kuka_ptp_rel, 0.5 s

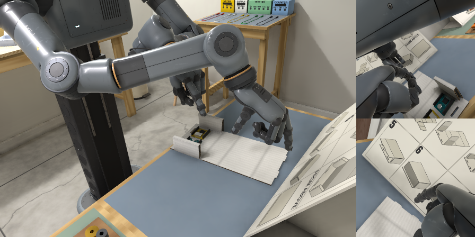R joints 49 12 -39 70 21 -76 39, 689 -12 68, -10 -2 -99, 99 14 -11, 71, tips 17 -13 122, 29 105 123, 6 44 76, -13 40 67. L joints 26 29 -60 122 -6 -83 64, 492 -15 90, 20 -3 -98, -96 16 -21, 0, tips 35 -77 95, 30 -110 120, 6 -40 65, -13 -37 60. Torso joints 690. Base. Camera 884 -459 418, -60 61 -52, 74 66 -8

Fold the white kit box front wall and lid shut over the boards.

R: PTP_REL {A1 -0.05, A2 0.00, A3 -0.03, A4 -0.10, A5 -0.01, A6 0.15, A7 -0.02}
R: GRIP(67.0)
R: SET_thumb({thumb_x 0.4, thumb_y 3.6, thumb_z 1.0})
R: SET_index({index_x -1.3, index_y -7.2, index_z 2.1})
L: PTP_REL {A1 -3.92, A2 1.87, A3 -3.41, A4 -7.65, A5 -5.11, A6 10.56, A7 4.35}
